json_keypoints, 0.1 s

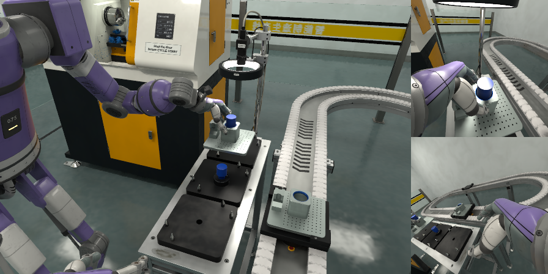R 482 -200 960, -13 81 -57, 99 16 0, 70, tips 15 4 124, 24 89 126, 6 89 125, -10 40 66. L 502 412 904, 57 0 -82, 0 -100 0, 50, tips 14 -14 124, 21 -79 125, 4 -79 126, -12 -74 121. Camera 725 -436 1396, -29 80 -52, 94 34 0
{"right": {"points": [496.9, -296.7, 1028.8, 436.8, -206.7, 960.0, 526.2, -192.6, 959.9], "thumb": [15.5, 3.7, 124.4], "index": [24.1, 89.3, 125.8], "middle": [6.3, 88.9, 125.3], "ring": [-10.0, 40.4, 65.8]}, "left": {"points": [433.1, 412.2, 1002.5, 501.7, 377.0, 904.1, 501.9, 446.9, 904.1], "thumb": [14.3, -14.1, 124.4], "index": [20.7, -78.8, 125.4], "middle": [4.0, -79.2, 125.8], "ring": [-12.5, -73.7, 121.4]}}

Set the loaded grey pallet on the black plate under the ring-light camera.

{"right": {"points": [496.4, -297.2, 1028.8, 436.5, -207.2, 960.0, 525.7, -193.1, 959.9], "thumb": [15.5, 3.7, 124.5], "index": [24.0, 88.5, 125.4], "middle": [6.3, 89.1, 125.3], "ring": [-10.1, 40.6, 65.7]}, "left": {"points": [431.4, 463.2, 999.3, 500.3, 436.1, 901.0, 500.3, 490.9, 901.2], "thumb": [18.9, -47.3, 116.3], "index": [20.9, -59.0, 121.6], "middle": [4.4, -68.2, 123.2], "ring": [-11.7, -70.2, 120.7]}}
